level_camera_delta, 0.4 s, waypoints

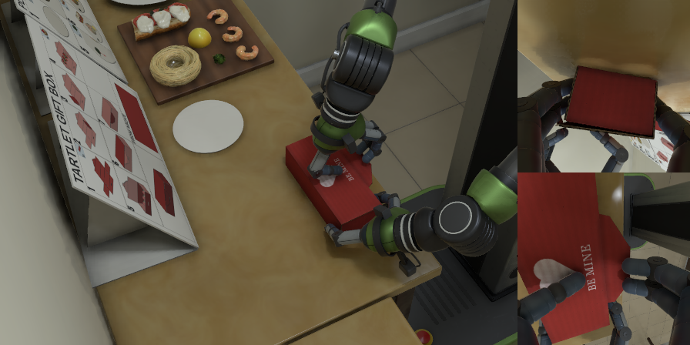R 103 949 760, 24 96 12, 86 -27 44, 36, tips 0 -27 130, 12 26 131, -12 26 131. L 109 985 677, -33 62 71, -88 7 -47, 75, tips 0 54 145, 12 -36 148, -12 -39 148. Base. Camera 1014, -5 78 62, 100 7 0

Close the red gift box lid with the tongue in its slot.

R498508500486501527501t500499499i500499501m500500499 L500500501500500500485t500478499i500528494m500502500 B500500500
